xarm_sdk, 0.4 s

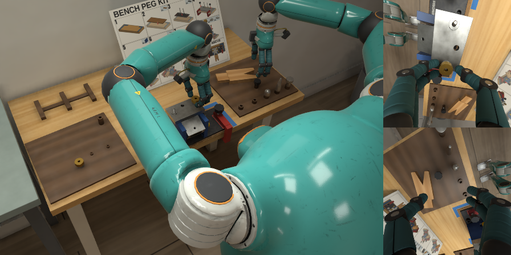R 515 -308 142, 0 0 -100, -93 38 0, 76, tips 0 -47 146, 12 46 147, -12 46 147. L 496 -43 131, 0 0 -100, 99 12 0, 30, tips 0 24 146, 12 -23 147, -12 -23 147. Base. Camera -182 425 934, 54 -37 -75, -53 -85 3
right.set_servo_cartesian([514.6, -307.5, 142.2, 179.9, -0.4, -112.1])
right.set_gripper_position(513)
right.move_thumb(0.0, -47.3, 145.8)
right.move_index(11.5, 45.9, 146.6)
right.move_middle(-11.5, 45.8, 146.9)
left.set_servo_cartesian([495.9, -43.5, 130.9, -180.0, 0.1, 97.1])
left.set_gripper_position(201)
left.move_thumb(0.0, 24.0, 145.7)
left.move_index(11.5, -23.1, 146.7)
left.move_middle(-11.5, -22.8, 146.6)
base.move(0.0, 0.0, 0.0)

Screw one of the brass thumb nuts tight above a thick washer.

right.set_gripper_position(516)
right.move_thumb(0.0, -46.9, 145.8)
right.move_index(11.5, 46.2, 146.6)
left.set_servo_cartesian([495.0, -41.7, 131.0, -180.0, 0.1, 148.1])
left.set_gripper_position(203)
left.move_index(11.5, -22.8, 146.7)
left.move_middle(-11.5, -22.5, 146.6)
